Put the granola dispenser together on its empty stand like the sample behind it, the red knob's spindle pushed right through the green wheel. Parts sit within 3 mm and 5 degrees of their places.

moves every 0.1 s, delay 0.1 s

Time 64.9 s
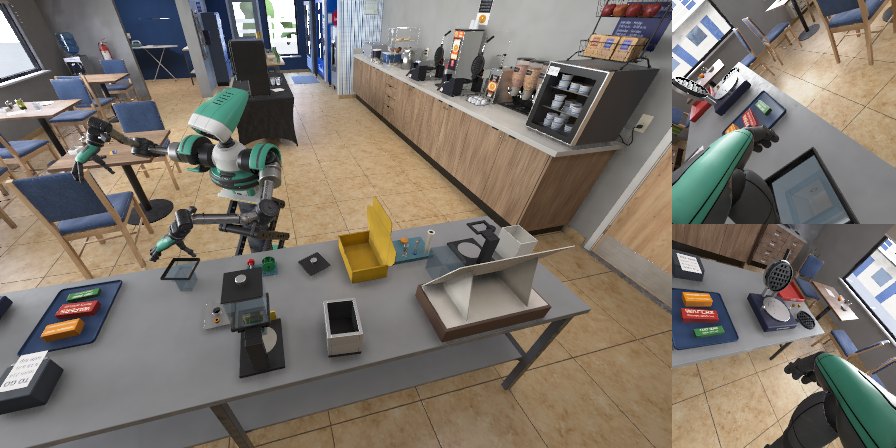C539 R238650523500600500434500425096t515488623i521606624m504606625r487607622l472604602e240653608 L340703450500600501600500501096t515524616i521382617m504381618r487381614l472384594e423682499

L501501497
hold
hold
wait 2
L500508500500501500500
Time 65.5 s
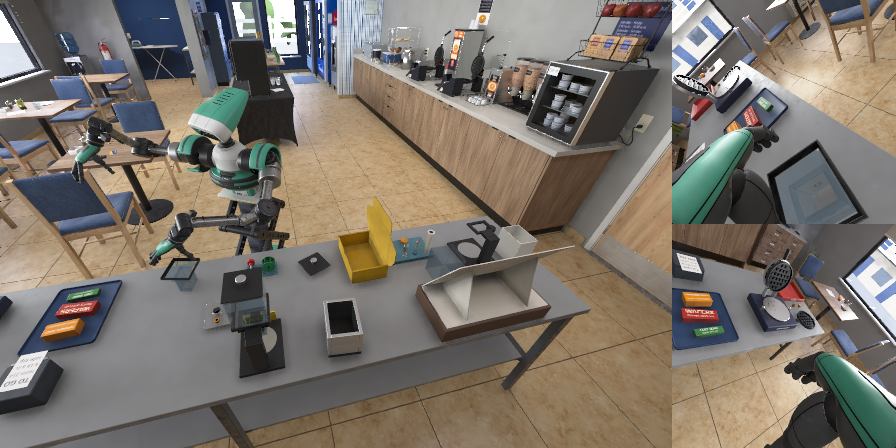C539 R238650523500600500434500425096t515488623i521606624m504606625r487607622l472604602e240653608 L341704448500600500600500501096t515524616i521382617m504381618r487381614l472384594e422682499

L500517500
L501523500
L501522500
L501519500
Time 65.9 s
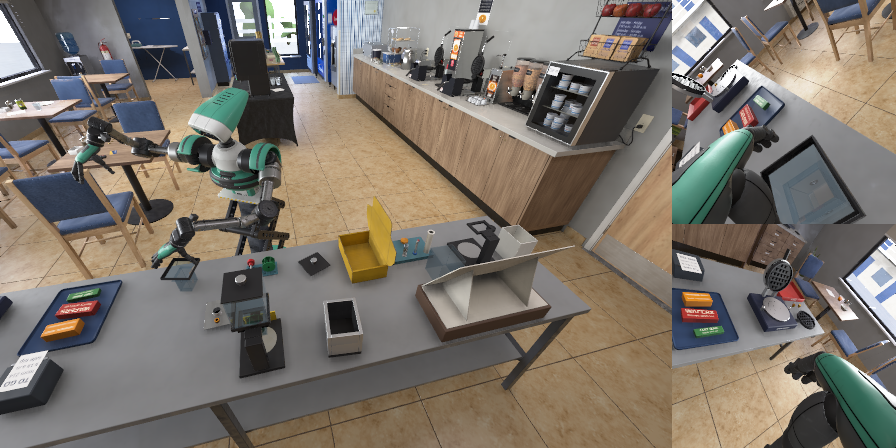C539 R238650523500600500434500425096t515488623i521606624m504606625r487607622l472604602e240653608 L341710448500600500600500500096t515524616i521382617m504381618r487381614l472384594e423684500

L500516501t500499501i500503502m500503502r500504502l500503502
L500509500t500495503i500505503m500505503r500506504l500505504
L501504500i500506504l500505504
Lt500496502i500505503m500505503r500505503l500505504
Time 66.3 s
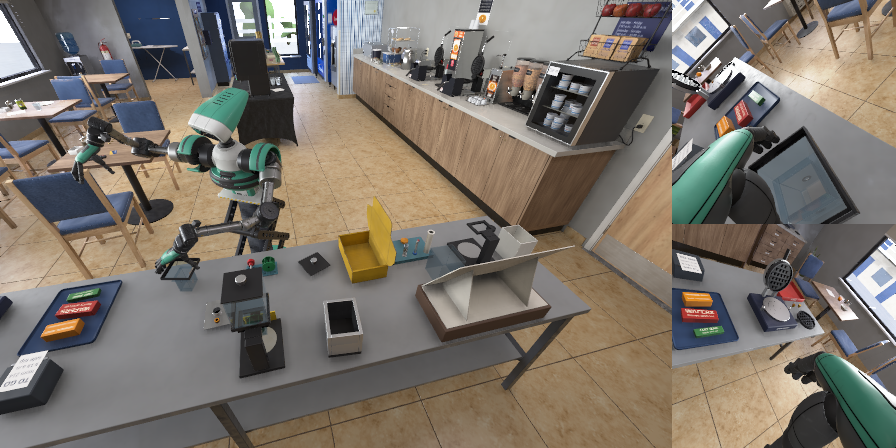C539 R238650523500600500434500425096t515488623i521606624m504606625r487607622l472604602e240653608 L341716448500600500600500500096t515523617i521385619m504384619r487384616l472387596e423687501

Li500505503m500504503r500506503l500505504
Lt500498501m500504503r500506503l500505503
Li500501500m500505503r500505502l500505504
Lt500503498m500505502r500505501
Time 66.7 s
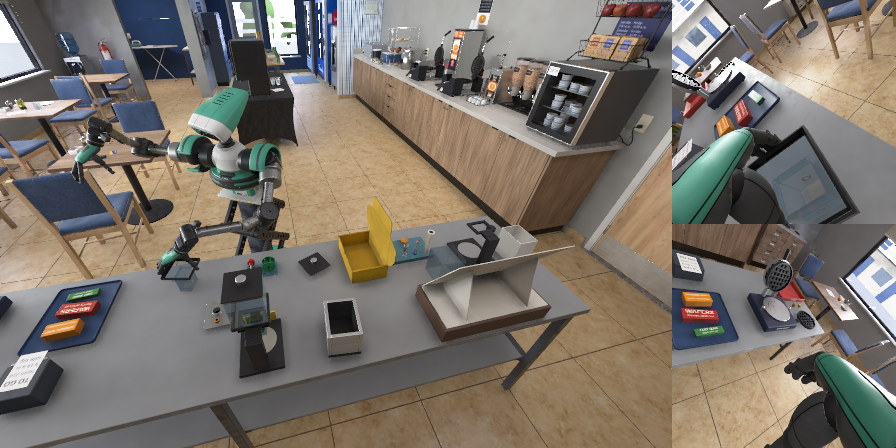C539 R238650523500600500434500425096t515488623i521606624m504606625r487607622l472604602e240653608 L341717448500600500600500500096t515519619i521389622m504389623r487391620l472394601e423687501

Lm500506501r500499500
Lt499495502i500502501m500501500r500502501
Lt500489504i500504502m500501500r500503501
Lt500484505i500507502m500502500r500502500
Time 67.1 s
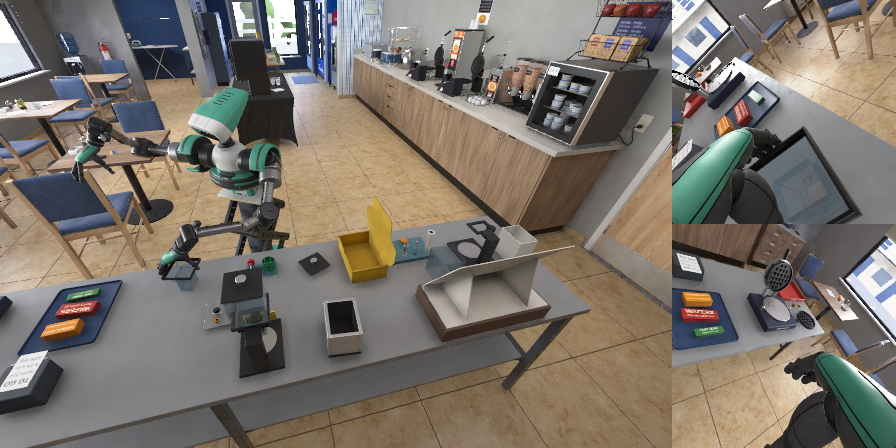C539 R238650523500600500434500425096t515488623i521606624m504606625r487607622l472604602e240653608 L341717448500600500600500500096t515521618i521390622m504394625r487392621l472397603e423687501

L500499500t500485504i500508502m500506501r500503501
L500490500t498488503i500509503m500508501r500503501
L501480500
L509471498500497501500t497490502
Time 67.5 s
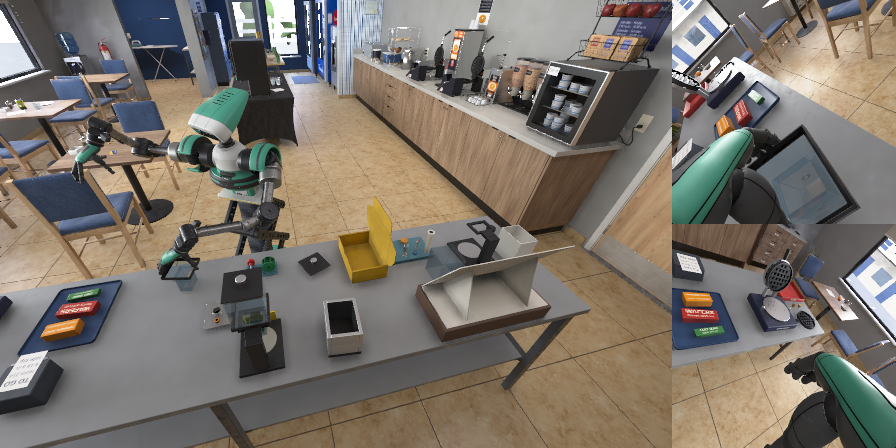C539 R238650523500600500434500425096t515488623i521606624m504606625r487607622l472604602e240653608 L341716448501600500600499500096t517516621i521390621m504391624r487392621l472397603e423687501

L519469496500494501500r501504501
L536467495500490501500
L549465494500486502500e541492504
L559464492500483502500e546490507
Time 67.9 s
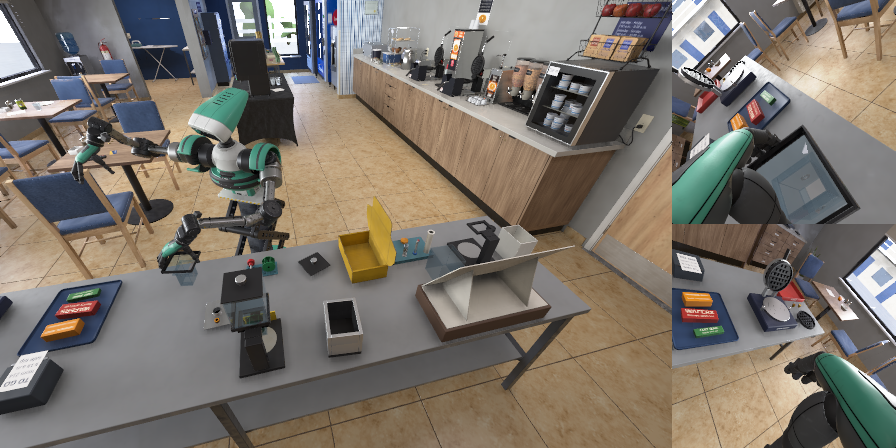C539 R238650523500600500434500425096t515488623i521606624m504606625r487607622l472604602e240653608 L348703446499600500600501508096t516516621i521390622m504391624r487392621l472397603e429684500

L561463491501483502500e543488509
L563462491501483502500t497491502i500510503
L563462491501482502500
L563461491501482501500
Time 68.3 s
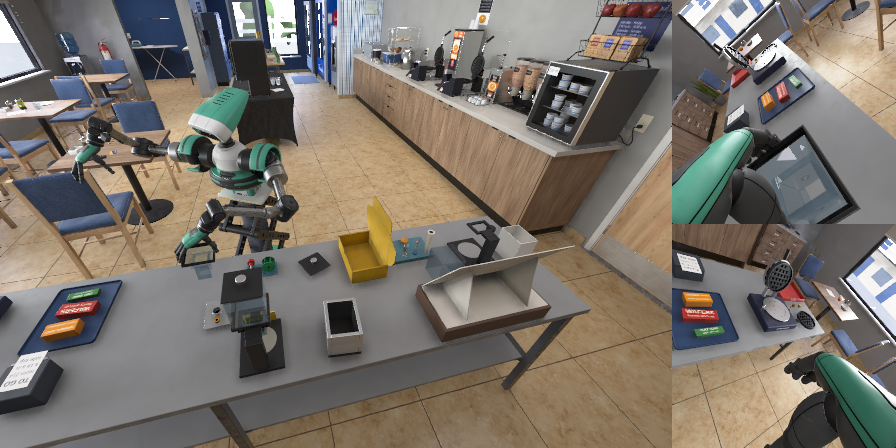C539 R238650523500600500434500425096t515488623i521606624m504606625r487607622l472604602e240653608 L373689443496600500595504532096t516516621i521390622m504391624r488392621l472397603e447679504

L563461493501483501500t496492502m501508502r500505501
L563462494500483502500
L563464494500483502500
L563465494500482502500
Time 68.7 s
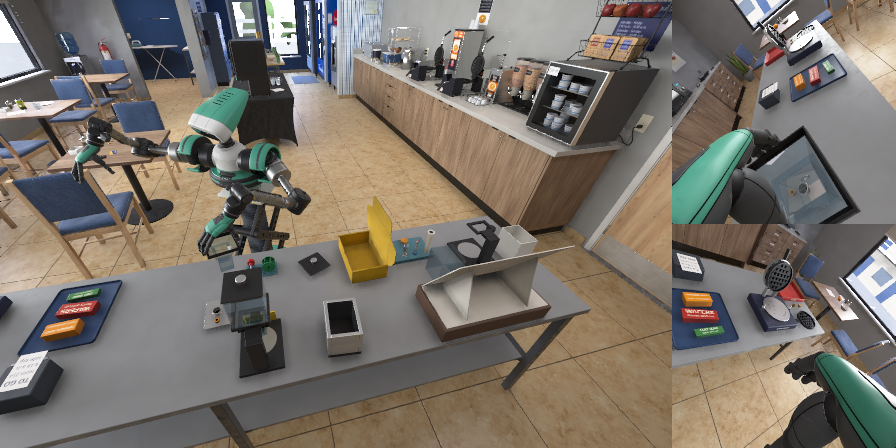C539 R238650523500600500434500425096t515488623i521606624m504606625r487607622l472604602e240653608 L399673439493600499584506554096t515517621i521391622m504392625r487392621l472397603e460673509

L563465494501482501500t499490502r500503501
L562464494501483501500
L561462494500483501500
L561462493500482501500m500508501r500505501
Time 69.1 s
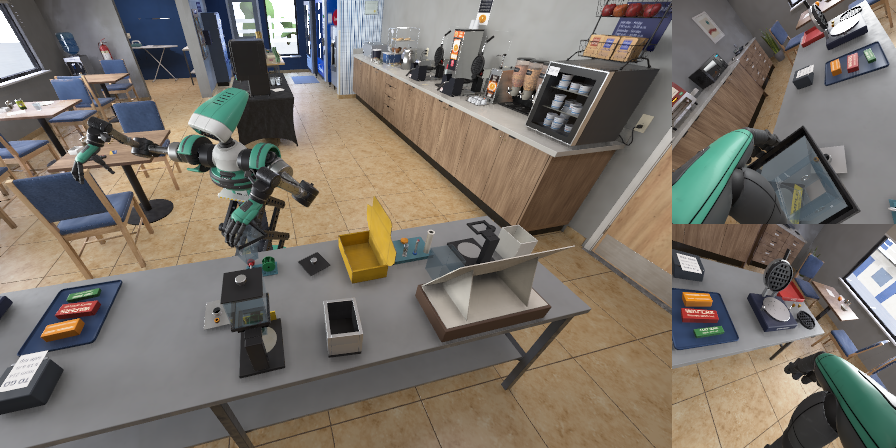C539 R238650523500600500434500425096t515488623i521606624m504606625r487607622l472604602e240653608 L425659437491600498567508573096t515517621i521391622m504392625r487392621l472397603e468666514

L561463492500482502500
L561464492500483502500
L561465493500483501500
L557467494500484501500
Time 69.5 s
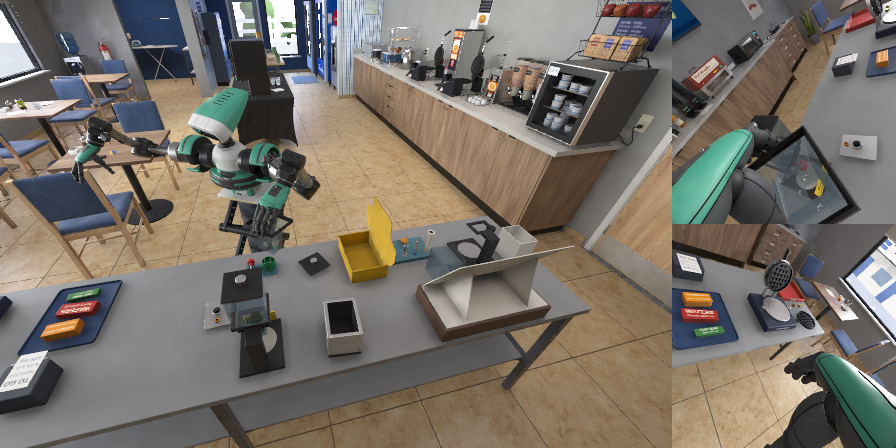C539 R238650523500600500434500425096t515488623i521606624m504606625r487607622l472604602e240653608 L450644433488599495547509588096t516516621i521391622m504392625r487392621l472397603e469657514

L551470494500485501500
L538477495500489500500
L524483497500492499500
L512491498
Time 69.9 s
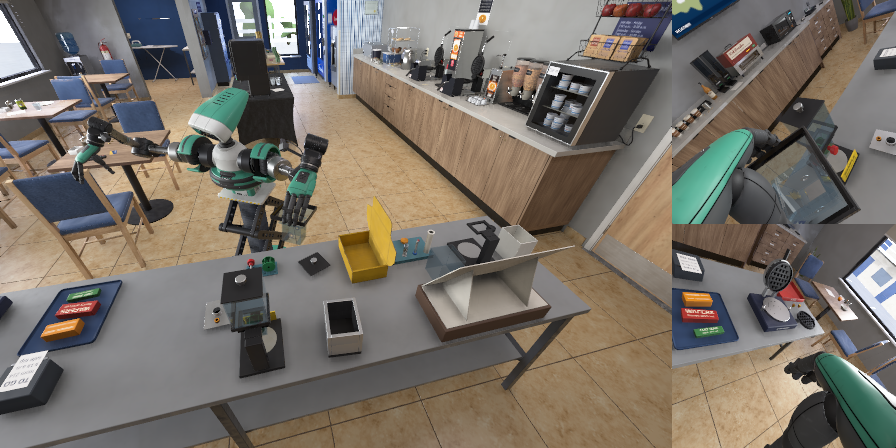C539 R238650523500600500434500425096t515488623i521606624m504606625r487607622l472604602e240653608 L471632431487599494528510596096t516516621i521391622m504392625r487392621l472397603e466644513

hold
L500499499
hold
hold
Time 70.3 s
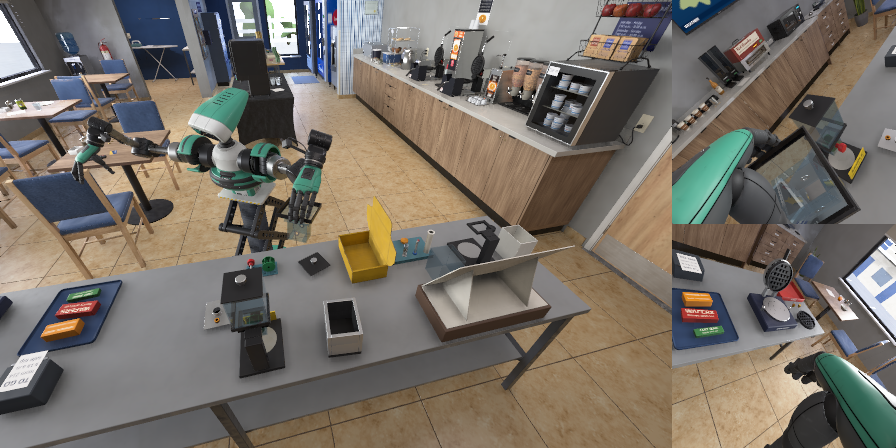C539 R238650523500600500434500425096t515488623i521606624m504606625r487607622l472604602e240653608 L474630431488599493524509597096t516516621i521391622m504392625r487392621l472397603e464641513

hold
Lt497491502r501504501
L499498500
hold
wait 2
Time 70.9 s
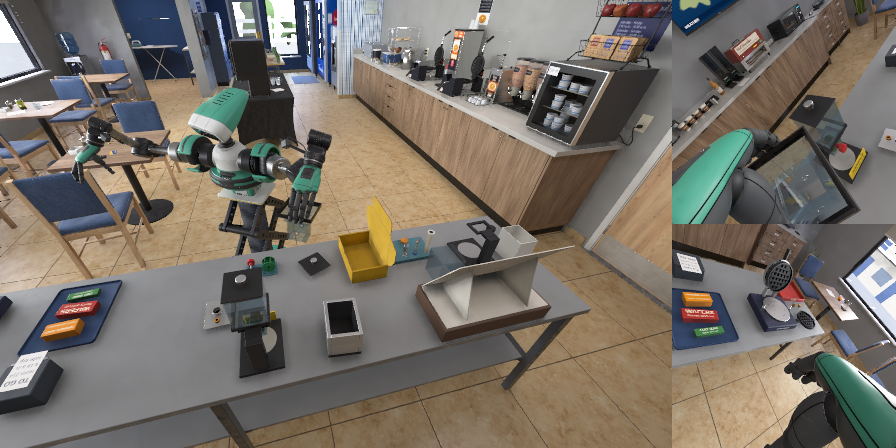C539 R238650523500600500434500425096t515488623i521606624m504606625r487607622l472604602e240653608 L473630430488599493525509596096t516517621i521391622m504392625r488392621l472397603e464641512

B500501500
B500505503
B499511507
B498517511
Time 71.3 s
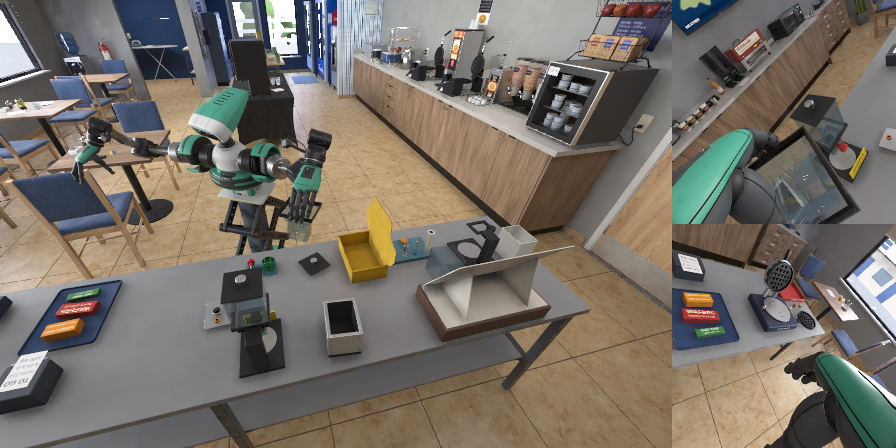C539 R239650522500600500435500424096t515488623i521606624m504606625r487607622l472604602e241653608 L475629431489599493524509597096t516517621i521391622m504392625r488392621l472397603e465641512

B498524514
B498530518
B497536521
B496540524
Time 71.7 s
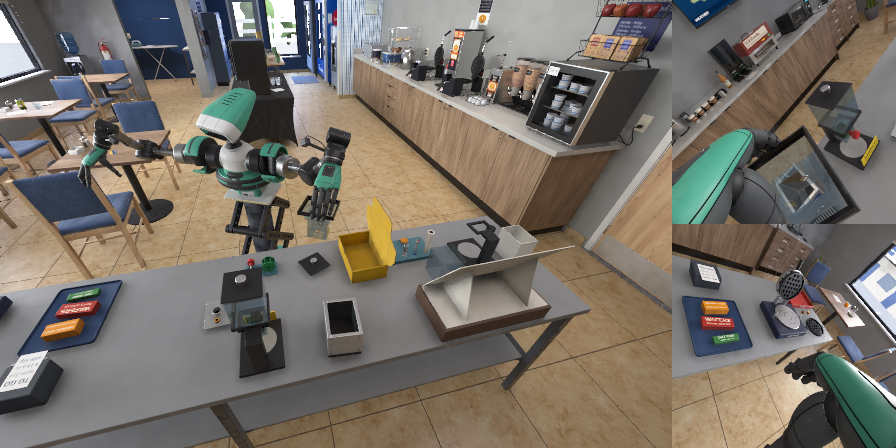C539 R253650514500600500438500421096t515488623i521606624m504606625r487607622l472604602e250653601 L493630434489599493520509598096t516517621i521391622m504392625r488392621l472397603e477641514

B496545527
B495550530
B495554532
B494557534
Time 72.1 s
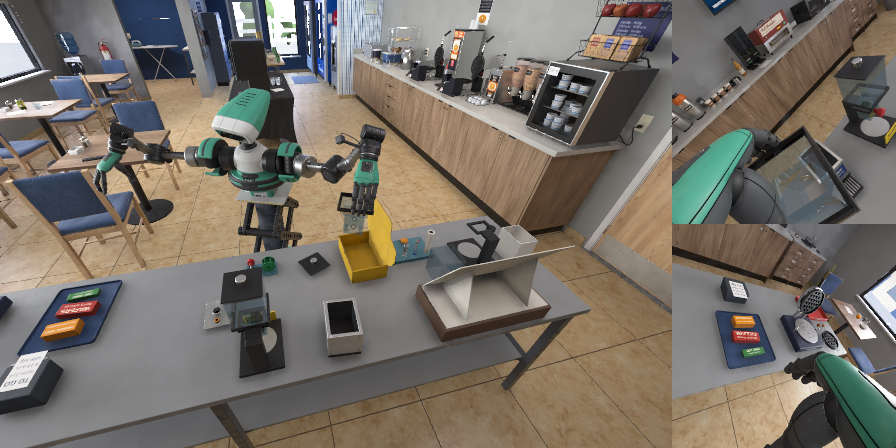C539 R278650502500600500445500417096t515488623i521606624m504606625r487607622l472604602e267653589 L524629440489599492512509599096t516517621i521391622m504392625r488392621l472397603e501641520

B494559536
B494562537
B494563538
B493563538
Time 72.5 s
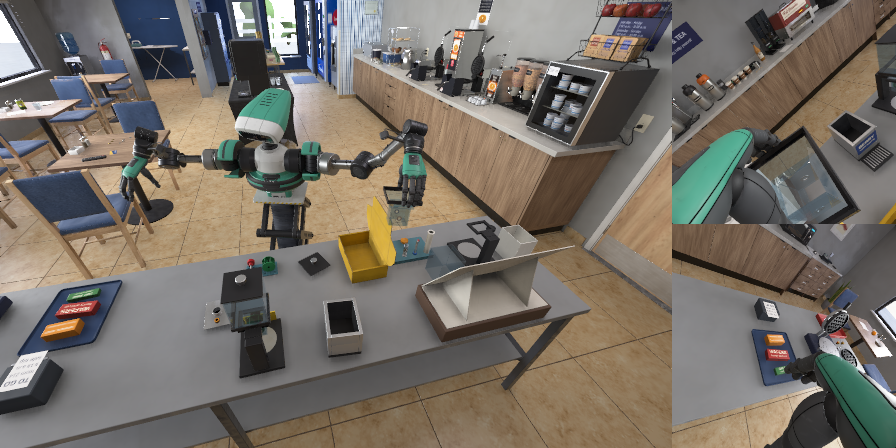C539 R313650489500600500453500412096t515488623i521606624m504606625r487607622l472604602e292653575 L563630453490599491502509600096t516517621i521391622m504392625r488392621l472397603e532641529

B493563538
B494562538
B494561537
B494558535
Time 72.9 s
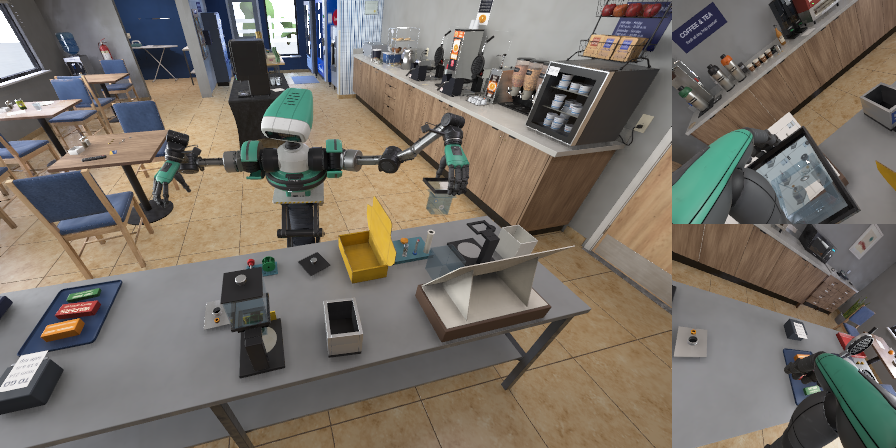C539 R351650479500600500463500407096t515488623i521606624m504606625r487607622l472604602e321653562 L604630471491599490491509599096t516517621i521391622m504392625r488392621l472397603e564641543

B494556533
B495553532
B495549530
B496544527
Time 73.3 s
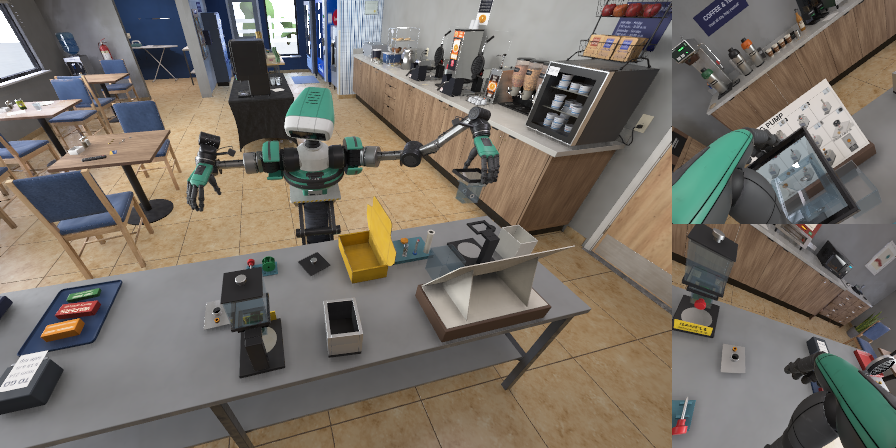C539 R384650474500600500472500404096t515488623i521606624m504606625r487607622l472604602e347653554 L637630490492599489482509598096t516517621i521391622m504392625r488392621l472397603e591641558

B496539524
B497534520
B498528517
B499522513
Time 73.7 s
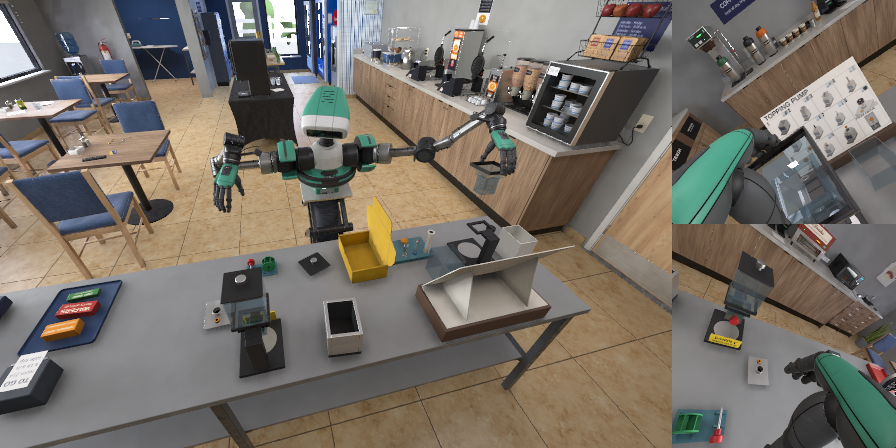C539 R407650473500600500478500402096t515488623i521606624m504606625r487607622l472604602e366653549 L658630504493599488475509596096t516517621i521391622m504392625r488392621l472397603e609641571

B499516509
B499509505
hold
hold
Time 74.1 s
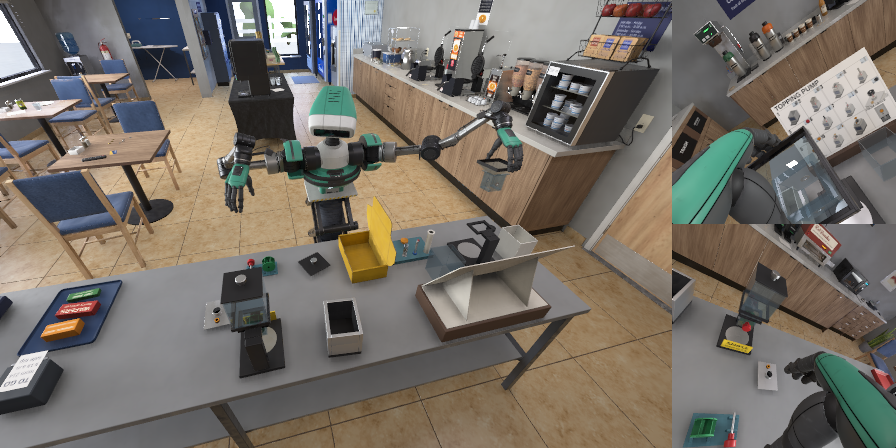C539 R416650473500600500481500402096t515488623i521606624m504606625r487607622l472604602e375653548 L666630510493599488473509596096t516517621i521391622m504392625r488392621l472397603e617641576

hold
hold
hold
hold
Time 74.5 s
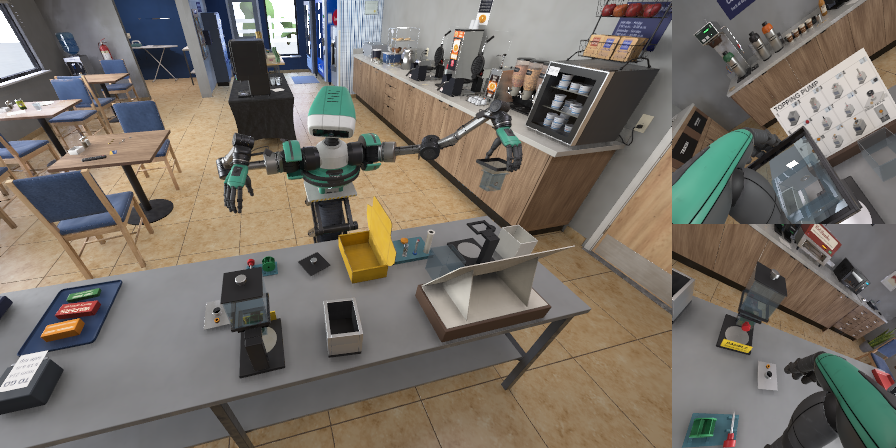C539 R415650472500600500481500402096t515488623i521606624m504606625r487607622l472604602e375653548 L665630510493599488473509596096t516517621i521391622m504392625r488392621l472397603e617641576

hold
hold
L499509498
L500521495
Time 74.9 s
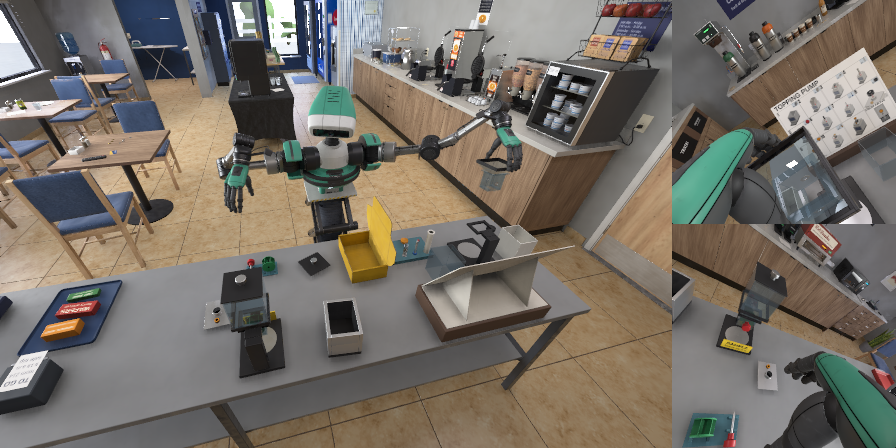C539 R415650473500600500481500402096t515488623i521606624m504606625r487607622l472604602e375653548 L665630510493599488473510596096t516517621i521391622m504392625r488392621l472397603e617641576

L502535490
L502543486
L502552483
L501555483
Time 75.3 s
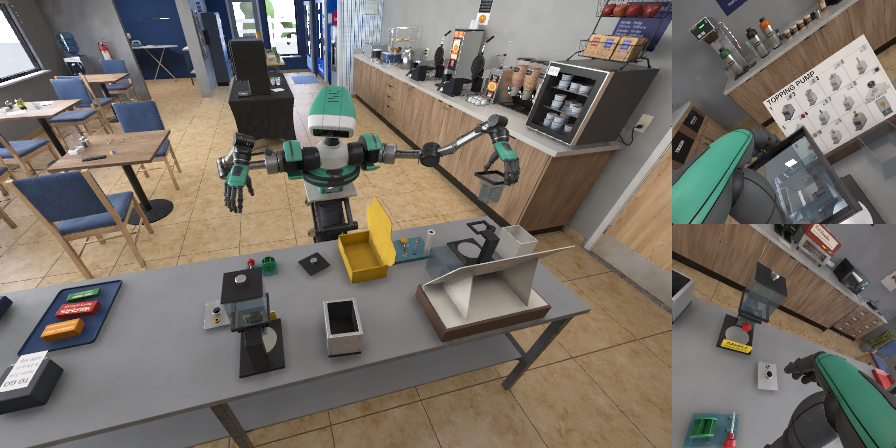C539 R415650473500600500481500402096t515488623i521606624m504606625r487607622l472604602e375653548 L666645505493599488473509596096t516517621i521391622m504392625r488392621l472397603e619651579

L501552485499500500500
L500544488
L500533493
L500522497
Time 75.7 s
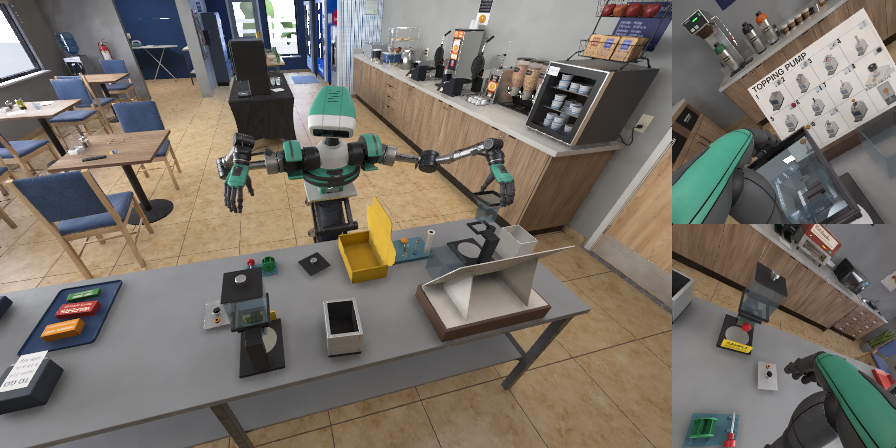C539 R415650473500600500481500402096t515488623i521606624m504606625r487607622l472604602e375653548 L666666499494599488473510596096t516517621i521391622m504392625r488392621l472397603e621663584

L500510500
hold
hold
L500499500
hold
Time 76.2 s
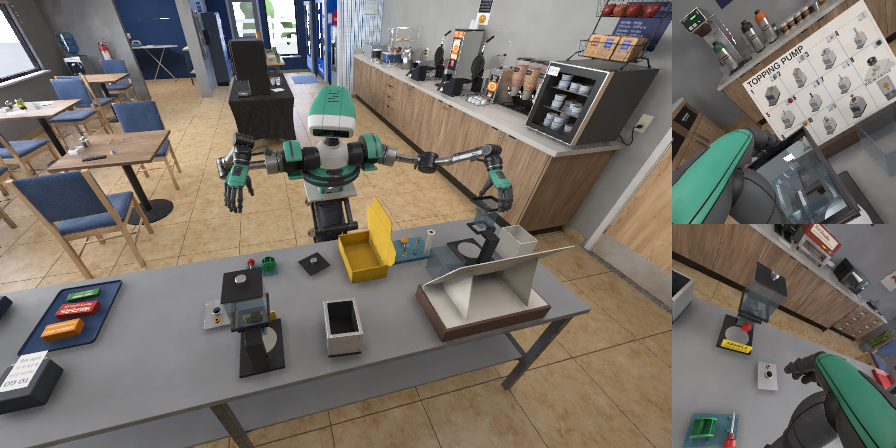C539 R415650473500600500481500402096t515488623i521606624m504606625r487607622l472604602e375653548 L666670499493599488473510596096t516517621i521391622m504392625r488392621l472397603e621665586

hold
hold
L500499501
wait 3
L502502501501502503500
L503505502501504505500
L502506502
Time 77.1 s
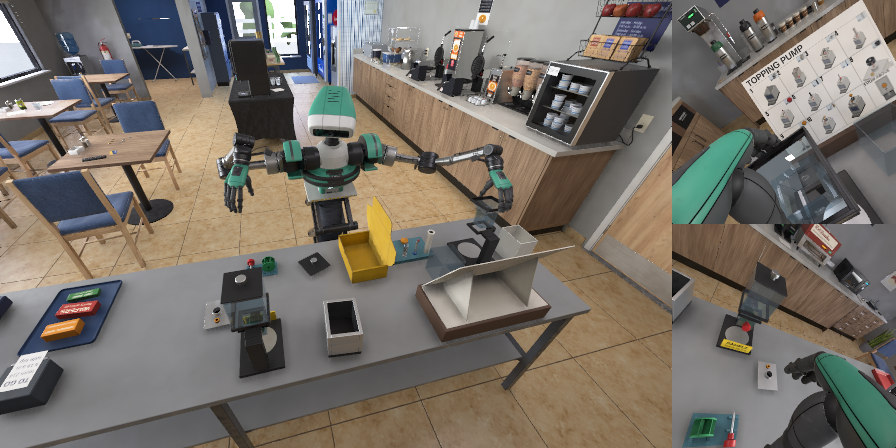C539 R415650473500600500481500402096t515488623i521606624m504606625r487607622l472604602e375653548 L667670499491599488475509596096t516517621i521391622m504392625r488392621l472397603e621665586

L501505501
L501503503
L502501504
L502500505
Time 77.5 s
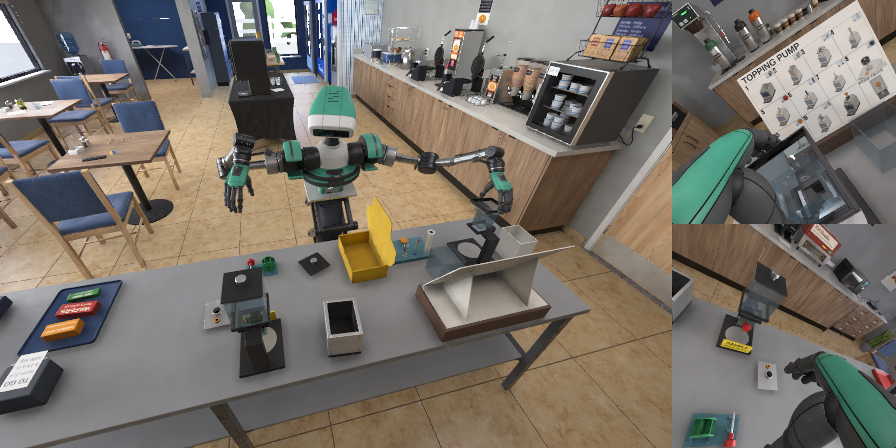C539 R415650472500600500481500402096t515488623i521606624m504606625r487607622l472604602e375653548 L667673500489599489476508597096t516517621i521391622m504392625r488392621l472397603e621665585

L502501504
L501501502501500500500
L499502499502500499500
L497503495505500497500
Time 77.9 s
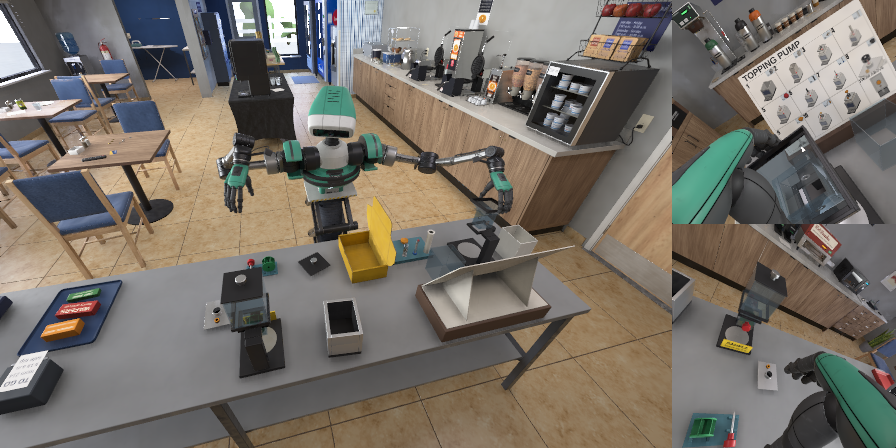C539 R415650473500600500481500402096t515488623i521606624m504606625r487607622l472604602e375653548 L668673501489599489476508597096t516517621i521391622m504392625r488392621l472397603e621665586

L496505492507500496500
L494507490508500496500
L494511491507500496500
L496517494
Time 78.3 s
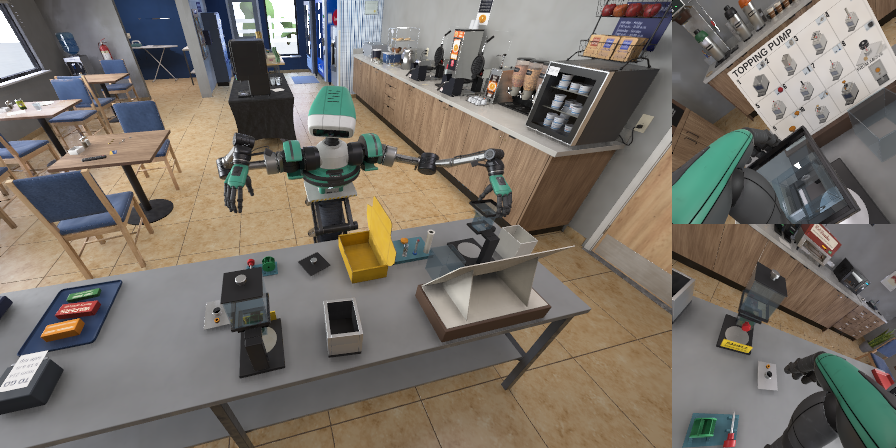C539 R415650473500600500481500402096t515488623i521606624m504606625r487607622l472604602e375653548 L666676498494600499476500597096t516517621i521391622m504392625r488392621l472397603e620665582

L498522498e502507509
L500524501500500500500
L500522501
L499518500
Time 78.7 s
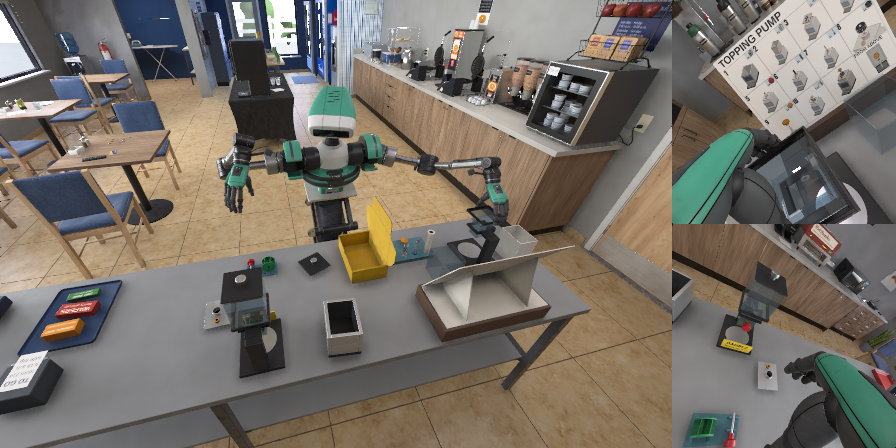C539 R415650473500600500481500402096t515488623i521606624m504606625r487607622l472604602e375654548 L666685497495600501476498597096t516517621i521391622m504392625r488392621l472397603e620667584

L499513500
L500509501
L500506500
hold
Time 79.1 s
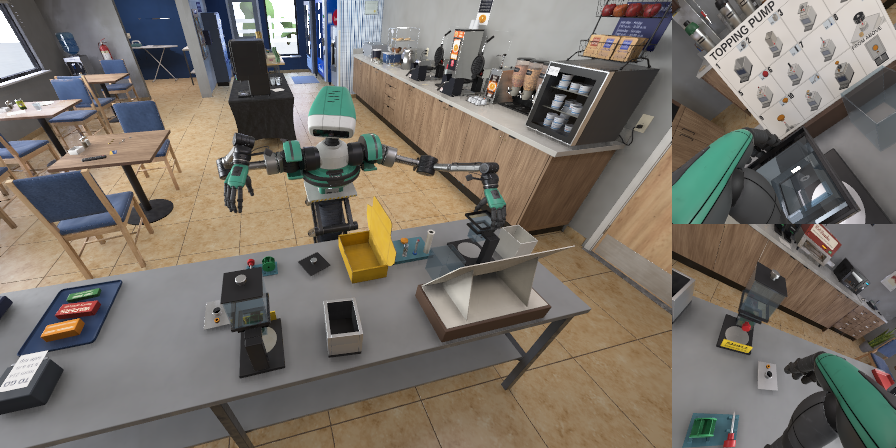C539 R415650472500600500481500402096t515488623i521606624m504606625r487607622l472604602e375654548 L666691497495600501476498597096t516517621i521391622m504392625r488392621l472397603e620670586

hold
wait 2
Rr500499500
Ri501500500m501500500r500480501l501492504
Ri502500500m502500500r501448487l503463506
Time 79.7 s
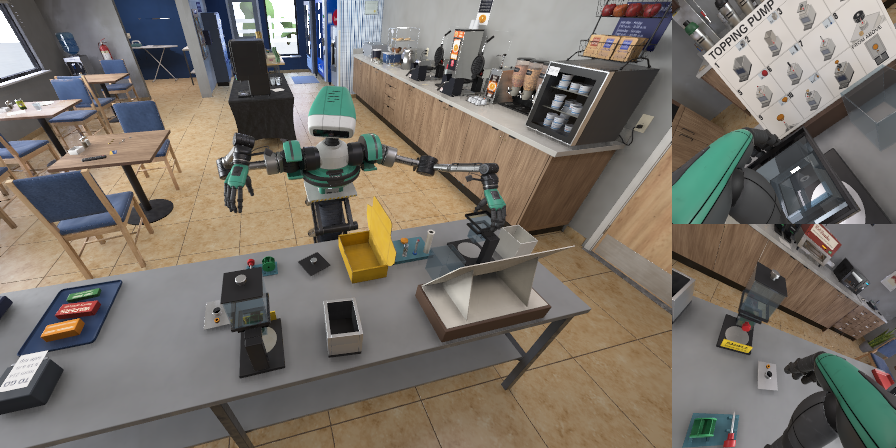C539 R415650473500600500481500402096t515488623i521606624m504606625r487605622l472604602e375653548 L666691497495600501476498597096t516517621i521391622m504392625r488392621l472397603e620670586

Ri502500500r502438457l507439486
Rr502459447l506447460
Rl504474456
Rr501499488l500497474
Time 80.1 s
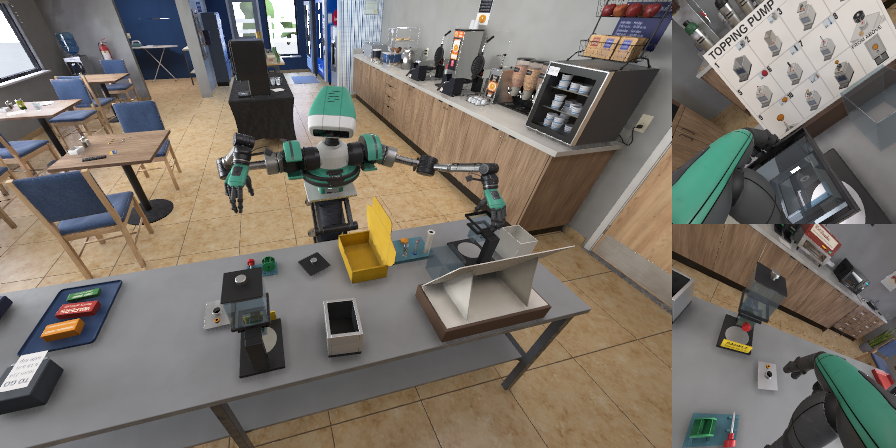C539 R415650473500600500481500402096t515488623i523606624m506606625r489540575l479539579e375653548 L666691497495600501476498597096t516517621i521391622m504392625r488392621l472397603e620670586

Rr500500498l500500492
Rr500500498l501500498 L500500500t498493502i500507503m501506501r500502501
Rr500500496l501500496 L500500501t499498501i500502501m500502501r500501500
Rr500500498l500501497 Lt500501500i500500499m500499500r500499500
